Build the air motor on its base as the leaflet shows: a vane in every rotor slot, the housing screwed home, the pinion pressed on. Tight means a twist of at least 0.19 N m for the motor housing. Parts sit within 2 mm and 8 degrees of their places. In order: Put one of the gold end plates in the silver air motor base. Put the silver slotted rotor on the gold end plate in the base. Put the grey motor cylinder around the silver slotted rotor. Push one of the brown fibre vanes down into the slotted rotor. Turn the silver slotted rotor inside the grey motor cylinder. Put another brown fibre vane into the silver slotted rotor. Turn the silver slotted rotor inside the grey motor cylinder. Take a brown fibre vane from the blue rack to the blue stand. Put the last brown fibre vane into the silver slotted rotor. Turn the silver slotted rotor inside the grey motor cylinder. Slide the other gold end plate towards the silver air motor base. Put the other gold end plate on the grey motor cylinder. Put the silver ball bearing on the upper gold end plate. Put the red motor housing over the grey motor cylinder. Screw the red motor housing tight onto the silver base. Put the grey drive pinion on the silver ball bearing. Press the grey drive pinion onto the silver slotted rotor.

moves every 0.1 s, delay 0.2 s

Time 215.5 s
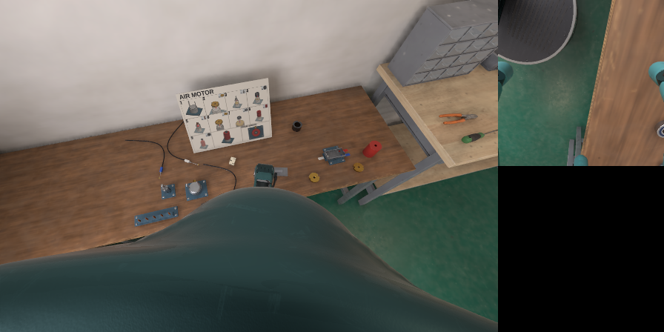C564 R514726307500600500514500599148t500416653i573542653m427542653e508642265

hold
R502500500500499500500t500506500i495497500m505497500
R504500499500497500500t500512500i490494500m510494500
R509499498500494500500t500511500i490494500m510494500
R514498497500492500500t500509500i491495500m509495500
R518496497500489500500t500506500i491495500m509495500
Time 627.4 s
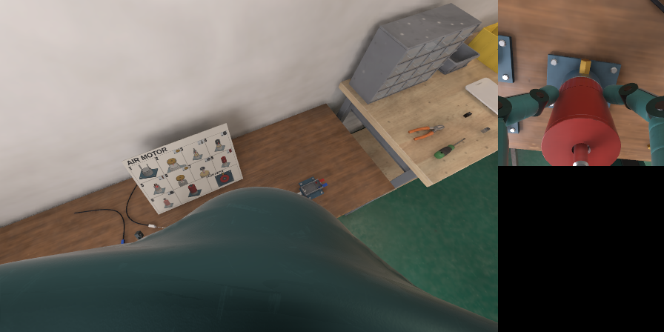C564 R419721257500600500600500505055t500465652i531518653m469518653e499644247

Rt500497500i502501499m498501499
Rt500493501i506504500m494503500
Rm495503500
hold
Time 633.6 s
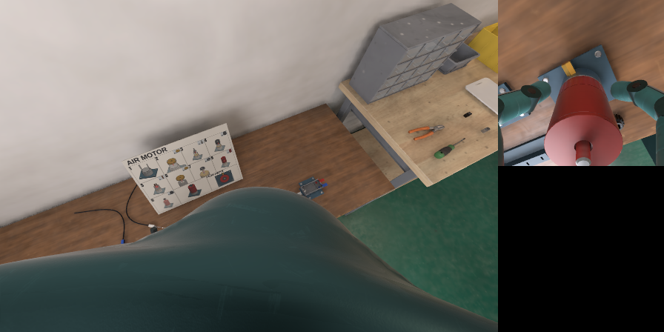C564 R419721256501600500587499451072t500456653i538522653m462522652e496644246

R501500500500489501500
R500500500500493500500
hold
R500500500
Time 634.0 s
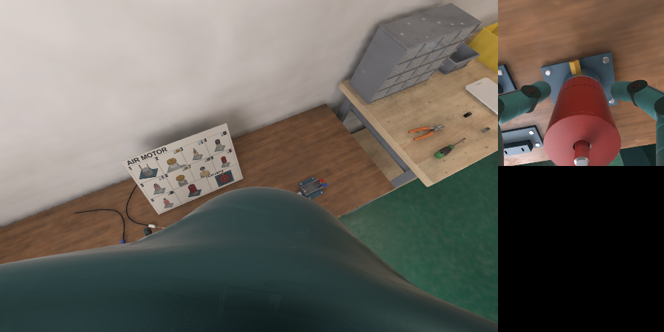C564 R419721257500600500596500471072t500456653i538522653m462522652e499644246

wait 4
R501501499
hold
R501501500
hold
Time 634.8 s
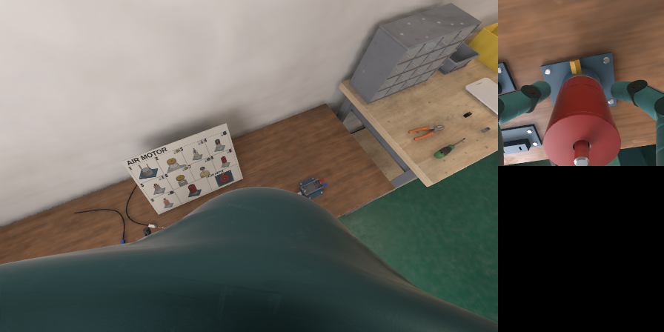C564 R419721256500600500596500472072t500456653i538522653m462522652e499644246

hold
Rt500503500i498499500m502499500
Rt500505500i496497500m504498500
Rt500505500
Rt500506500i496497500m504498500
Rt500506500i495497500m504498500
Rt500506500m504498500
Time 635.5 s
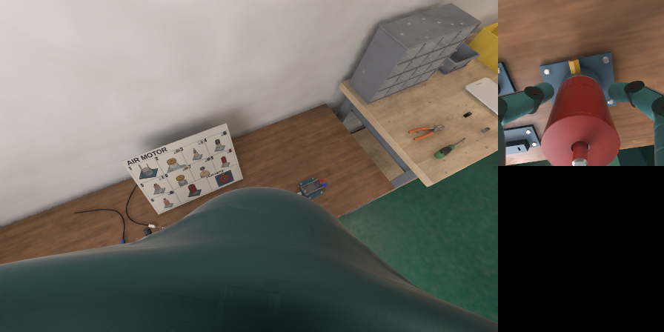C564 R419721256500600500596500472065t500460653i535520653m465520652e499644246

Rt500501500i495497500m504498500
Ri499500500m504498500
Rt500503499i499499499m501500500
Rt500507498i495497498m504497499
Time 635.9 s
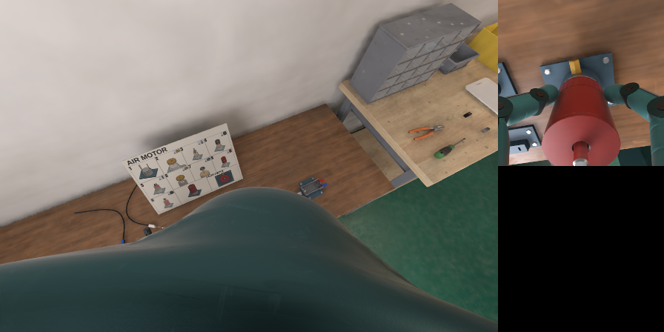C564 R419721256500600500596500472056t500463653i531518653m469518653e499644246

Rt500510497i490494497m508495497
Rt500512497i488493496m511493496
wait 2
R500500500500502500500
R500500500500505500500
R501500500500509500500
R501500500500512500500
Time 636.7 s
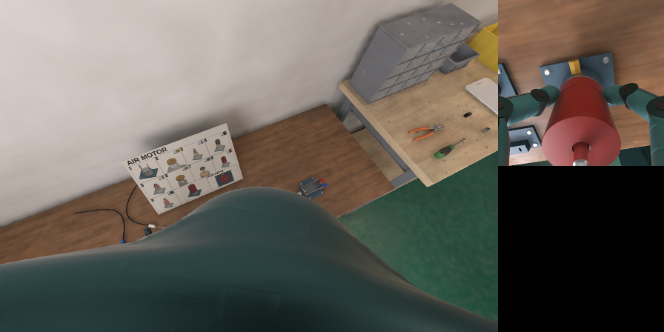C564 R419721256500600500595500470053t500466653i530517652m470517652e499644246

R501500500500516500500
R501500499500518500500
R500500499500519500500
R500500499500519500500
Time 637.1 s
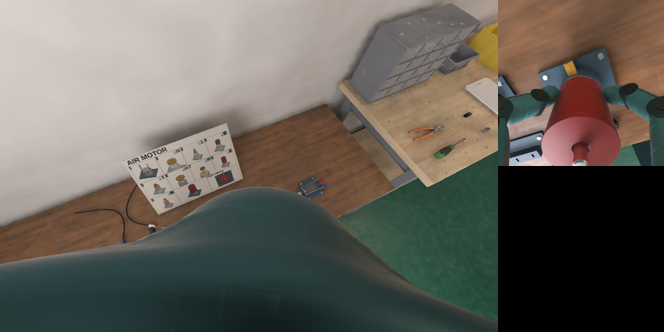C564 R419721256500600500588500453053t500465653i530517652m470517652e498644246

R500500499500520500500
R500500500500520500500
R500500500500519500500
R499500500500519500500
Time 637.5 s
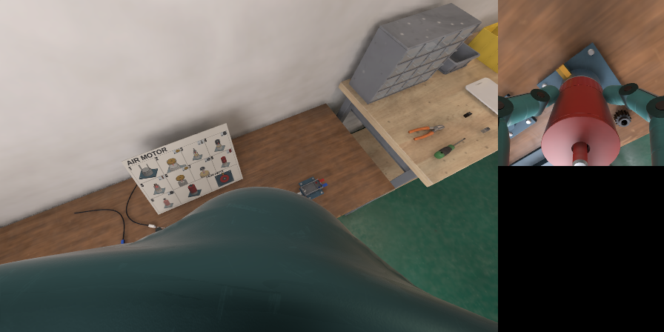C564 R419721256500600500572500431053t500465653i530517652m470517652e495644245

R500500500500519500500
R500500500500519500500
R500500500500519499500
R499500499500519499500
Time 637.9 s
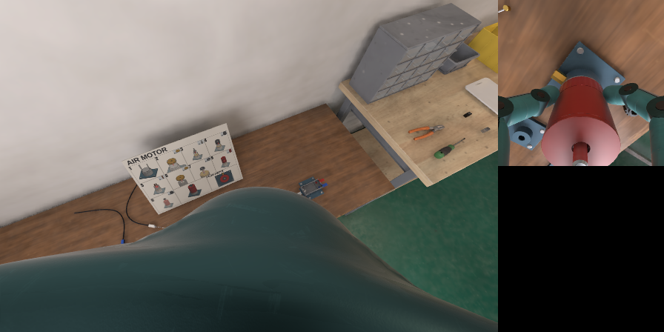C564 R419721257500600500551500414053t500466653i530517652m470517652e491643245

R500500499500519500500
R500500499500519500500
R500500499500520500500
R500500499500519500500
